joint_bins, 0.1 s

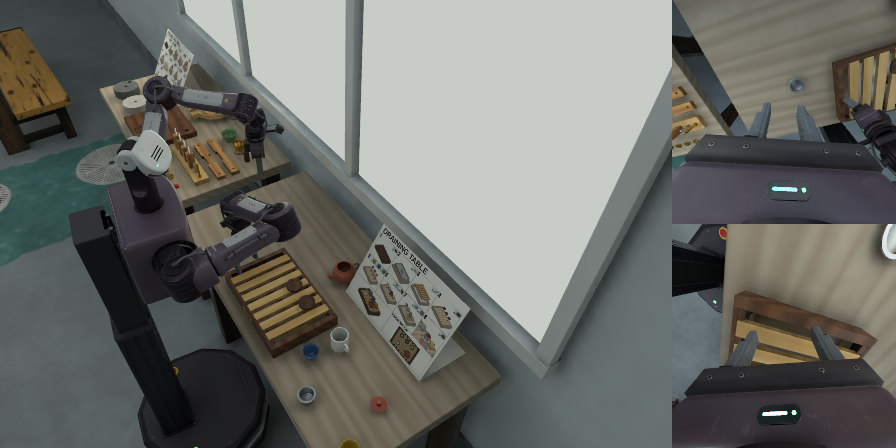R joints 100 -4 -110 107 -68 3 82, 307 74 84, 0 0 -100, 88 48 0, 77. L joints 148 46 -137 104 -81 35 -62, 465 296 313, 0 0 -100, -28 -96 0, 37. Torso joints 731. Base. Camera 51 -1176 1440, 32 65 -69, 89 -45 -1

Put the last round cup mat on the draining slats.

128 128 128 128 128 128 128 178 128 128 128 128 128 128 128 86 128 131 130 140
